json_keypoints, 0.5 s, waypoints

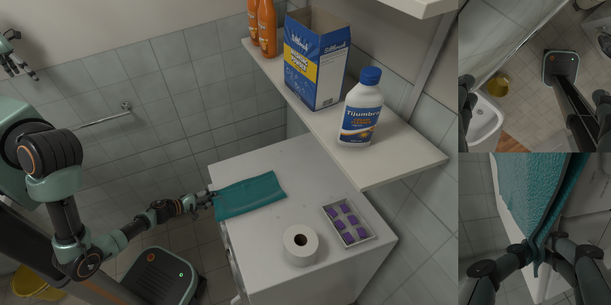R 385 -340 19, 79 -45 -41, -35 20 -91, 0, tips 0 -8 147, 12 9 148, -12 10 147. L 314 327 547, 0 0 -100, 0 -100 0, 126, tips 0 75 145, 12 -74 147, -12 -74 147. Camera -61 -830 954, 54 42 -73, 47 -87 -16
{"right": {"points": [290.2, -285.6, 68.1, 388.9, -342.2, 28.4, 381.8, -338.1, 10.0], "thumb": [0.0, -7.5, 147.0], "index": [11.5, 9.5, 148.1], "middle": [-11.5, 9.9, 147.4]}, "left": {"points": [313.8, 327.1, 667.1, 313.6, 254.0, 547.1, 313.6, 400.1, 547.1], "thumb": [0.0, 75.1, 145.4], "index": [11.5, -74.1, 146.5], "middle": [-11.5, -74.1, 146.5]}}

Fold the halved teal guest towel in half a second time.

{"right": {"points": [288.1, -302.8, 86.8, 384.3, -357.6, 39.6, 376.3, -352.8, 21.9], "thumb": [0.0, 22.0, 129.0], "index": [11.5, -13.1, 136.1], "middle": [-11.5, -12.6, 136.3]}, "left": {"points": [313.6, 327.2, 667.1, 313.5, 254.1, 547.1, 313.5, 400.2, 547.1]}}
